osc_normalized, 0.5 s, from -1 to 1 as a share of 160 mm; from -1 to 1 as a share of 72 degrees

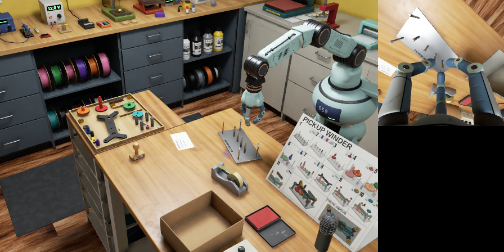R 639 -20 943, 0 0 -100, 8 100 0, 27, tips 0 -22 146, 18 10 146, -19 10 146. Base. Camera 1693 854 1824, -53 -64 -56, -78 63 1

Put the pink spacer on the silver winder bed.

[0.005, -0.002, 0.001, 0.000, 0.000, 0.000, 0.73, 0.000, 0.004, -0.002, -0.009, -0.005, 0.000, 0.010, -0.004, 0.000, 0.013, -0.019, 0.000]
